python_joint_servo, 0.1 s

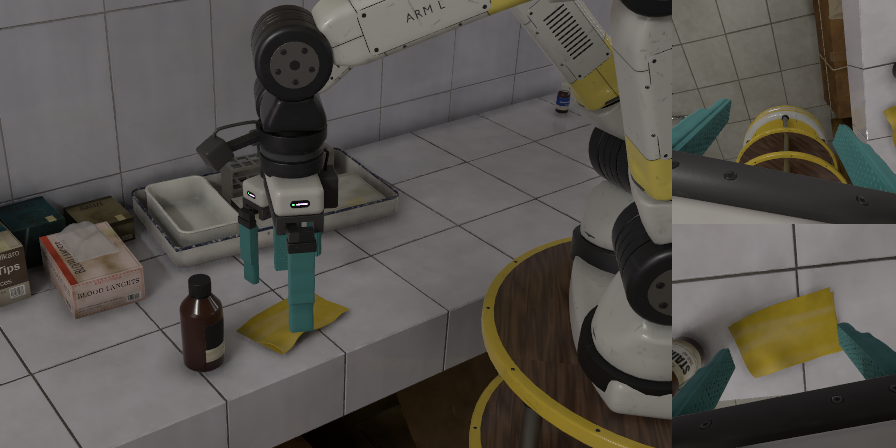R joints -26 37 -13 99 -3 47 55, 594 -20 103, 0 -1 -100, -61 -79 1, 110. L joints 6 9 -14 99 -7 69 2, 500 344 292, 0 0 -100, 35 -94 0, 110. Camera 313 1186 841, 14 -87 -48, -98 -17 2
right.servo_j([-0.452, 0.641, -0.226, 1.736, -0.044, 0.822, 0.955])
right.gripper.move(0.110)
left.servo_j([0.112, 0.153, -0.242, 1.736, -0.121, 1.204, 0.043])
left.gripper.move(0.110)

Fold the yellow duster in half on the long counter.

right.servo_j([-0.441, 0.640, -0.223, 1.732, -0.030, 0.824, 0.957])
right.gripper.move(0.109)
